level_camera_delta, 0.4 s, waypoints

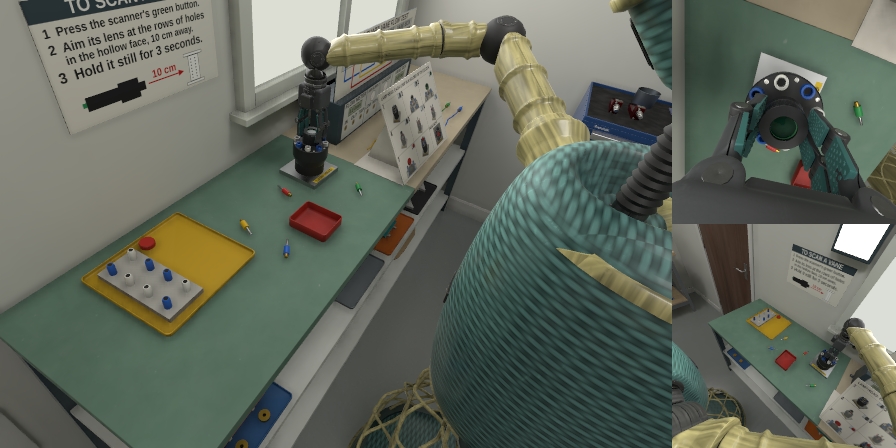R -14 592 1083, 0 100 0, 87 0 -50, 52. Camera 743, 7 66 75, 99 -10 0

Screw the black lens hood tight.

R500500499500500500515
